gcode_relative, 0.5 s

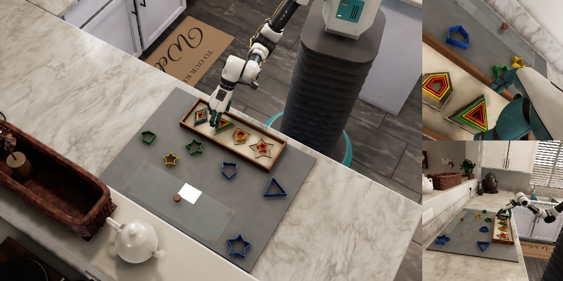R 509 -355 87, 0 0 -100, 98 -20 0, 78, tips 15 0 125, 24 93 126, 7 93 126, -10 41 65, -21 39 59. Base. Camera 1538 -26 1642, -50 -18 -85, -35 94 1

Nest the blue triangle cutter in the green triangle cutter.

G91 G1 X-3.0 Y0.4 Z1.6 A0.0 B-0.2 C0.0 S78.4
M100 (base) 32.2 -8.6 3.8
